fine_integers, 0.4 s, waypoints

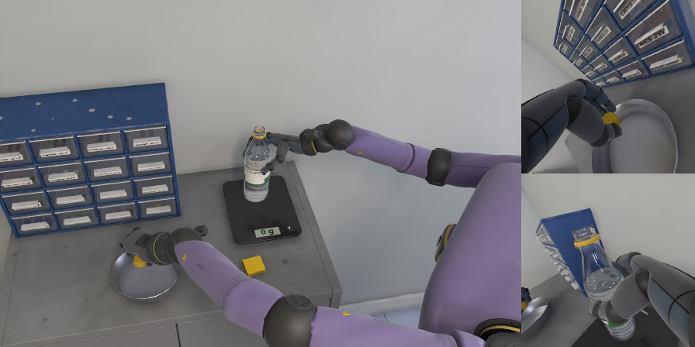R 696 -41 152, 29 79 -53, 95 -32 5, 50, tips 20 10 105, 26 76 106, 7 76 106. L 779 291 80, 28 1 -96, -96 -6 -28, 21, tips 18 -20 105, 26 -57 107, 7 -57 107. Camera 179 756 997, 40 -62 -68, -83 -55 2
69612,-4077,15167,-18999,-14091,-10915,5019,2048,1041,10543,2632,7616,10645,718,7623,10645,77857,29108,7973,-21353,20032,-2882,2120,1804,-2001,10527,2632,-5678,10650,718,-5685,10652

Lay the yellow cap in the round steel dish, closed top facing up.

69592,-4106,15266,-19001,-14099,-10922,3492,2171,5841,8444,2632,3946,9436,618,5615,10323,77789,29234,6838,-21363,20019,-2885,578,1721,-6571,7925,2632,-2452,8545,718,-3832,9803
